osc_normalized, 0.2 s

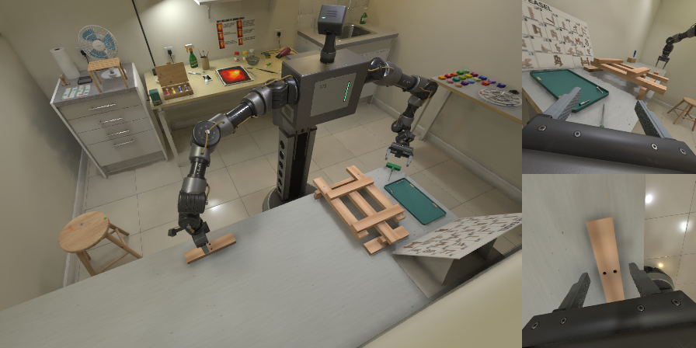R 388 -740 71, 0 3 -100, -100 -9 0, 70. L 354 352 77, 57 -82 -6, -82 -57 0, 97. Base. Camera 921 -689 975, -64 26 -73, 40 92 -2

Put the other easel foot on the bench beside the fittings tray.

[0.004, -0.036, -0.095, -0.002, -0.006, -0.034, -0.28, 0.000, 0.000, 0.000, 0.000, 0.000, 0.000, -0.76, 0.000, 0.000, 0.000]
